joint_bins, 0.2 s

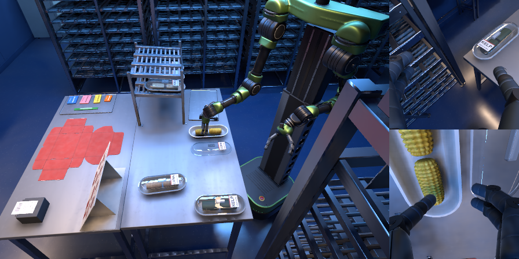R joints 0 7 78 -37 -98 -59, 495 -291 97, 13 -5 -99, 48 88 2, 50, tips 0 -35 146, 12 33 147, -12 32 147. L joints -6 -43 140 11 -45 81, 381 248 324, 73 46 -51, 32 -88 -34, 116, tips 0 68 146, 12 -66 147, -12 -66 147. Torso joints 833. Base. Camera 1218 717 1289, -39 -61 -69, -84 54 0

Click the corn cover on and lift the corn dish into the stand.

109 125 130 132 121 147 91 128 126 127 128 131 128 128 131 127 128 128 128 128 128 128 235 128 128 128 128 128 128 128 128 128 128 128 128 128
